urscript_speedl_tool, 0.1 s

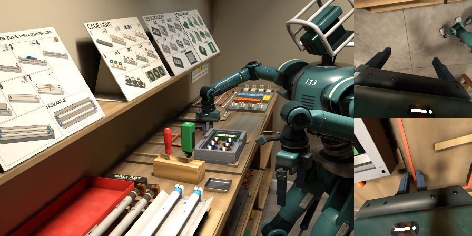R 137 651 1880, 0 100 1, -94 0 33, 17. L 287 492 944, 1 100 0, 62 0 78, 110. Base. Camera 675, -1 29 96, 100 2 0

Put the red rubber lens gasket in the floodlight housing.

speedl(in_tool([0.000, 0.000, 0.000, 0.00, 0.00, 0.00]), a=5) # right
rq_move(255) # right
speedl(in_tool([0.000, 0.000, 0.000, 0.00, 0.00, 0.00]), a=5) # left
rq_move(0) # left
set_base([0.000, 0.000, 0.00])
